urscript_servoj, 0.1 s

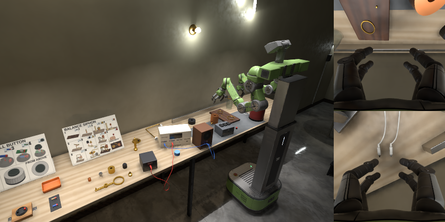R joints 12 30 30 46 133 128 62, 630 -324 96, 4 -3 -100, 51 86 -1, 45, tips 18 -31 146, 18 30 146, -18 30 146, -18 -31 146. L joints -5 -33 81 81 45 -129 -39, 506 170 208, 42 0 -91, 0 100 0, 80, tips 19 52 147, 18 -44 147, -18 -47 147, -18 44 147. Torso joints 739. Base. Camera -931 1633 1085, 77 -45 -45, -51 -86 -1
servoj([0.2175, 0.5162, 0.5228, 0.7945, 2.3217, 2.2354, 1.0889]) # right
rq_move(164) # right
set_thumb([0.018, -0.031, 0.146]) # right
set_index([0.018, 0.030, 0.146]) # right
set_middle([-0.018, 0.030, 0.146]) # right
set_ring([-0.018, -0.031, 0.146]) # right
servoj([-0.0849, -0.5835, 1.4080, 1.4112, 0.7769, -2.2587, -0.6870]) # left
rq_move(93) # left
set_thumb([0.019, 0.052, 0.147]) # left
set_index([0.018, -0.044, 0.147]) # left
set_middle([-0.018, -0.047, 0.147]) # left
set_ring([-0.018, 0.044, 0.147]) # left
set_torso([0.739])
set_base([0.000, 0.000, 0.0000])

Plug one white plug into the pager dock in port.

servoj([0.2157, 0.5293, 0.4560, 0.7971, 2.3816, 2.1456, 1.1396]) # right
rq_move(163) # right
set_index([0.018, 0.031, 0.146]) # right
set_middle([-0.018, 0.031, 0.146]) # right
servoj([-0.0849, -0.5851, 1.4088, 1.4123, 0.7776, -2.2596, -0.6865]) # left
rq_move(131) # left
set_thumb([0.019, 0.043, 0.147]) # left
set_index([0.018, -0.032, 0.147]) # left
set_middle([-0.018, -0.036, 0.147]) # left
set_ring([-0.018, 0.032, 0.147]) # left
set_base([0.000, 0.000, 0.0001])
